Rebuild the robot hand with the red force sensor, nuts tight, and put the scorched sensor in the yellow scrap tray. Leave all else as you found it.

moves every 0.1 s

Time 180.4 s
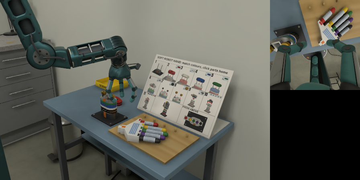C522 R483606500505600498501498400058t500467653i538522653m470517653e421548456

R475490544502518503500t500505500i489494500m505497500
R476491542502517503500t500503500i489494500m504498500
R480494535502515503500i499499499m502499499
R484499527502511502500t500511497i490494496m513492495
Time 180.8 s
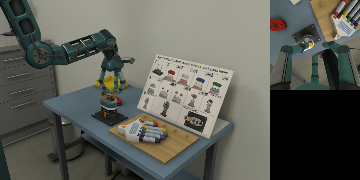C522 R474603516501600499479499402044t500471652i529517652m475514652e417548460

R491504516501507501500t500501500i498499500m501500500
R496507507i497498501
R499506501t500496501i501501502m496503502
Rt500498501i498499501m497502501
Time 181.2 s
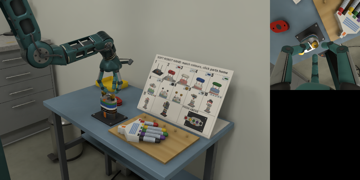C522 R472605519500600499475500403039t500473652i526515653m477513652e416548461

Rt500499500
R500500500
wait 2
R500501500
Re500496500
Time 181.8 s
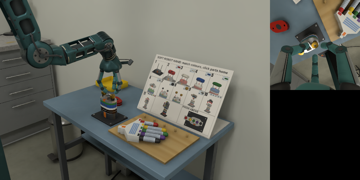C522 R472605519500600500475500403039t500472652i524514653m476514653e416548461

R500500500
R500499500e500495500
hold
hold
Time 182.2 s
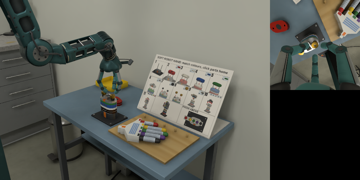C522 R472605519500600500475500403039t500472652i524514653m476514653e416547461

hold
hold
R501505500
R502511500501501501500
R502516500
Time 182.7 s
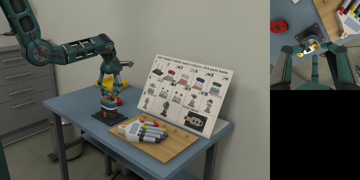C522 R473607519500600500474500403039t500472652i524514653m476514653e416547461

R501516501
R500511501
hold
hold
Rt500502500i497498500m503498500
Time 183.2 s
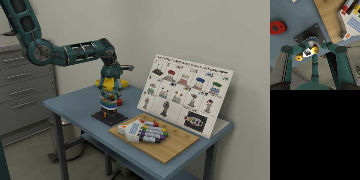C522 R473612519499600500474500403039t500472652i524514653m475514653e417546461

Rt500508500i492495500m508496500
Rt500504500i498499499m503498499
Rt500506498i491495496m509495496
Rt500502500i497498500m502499500
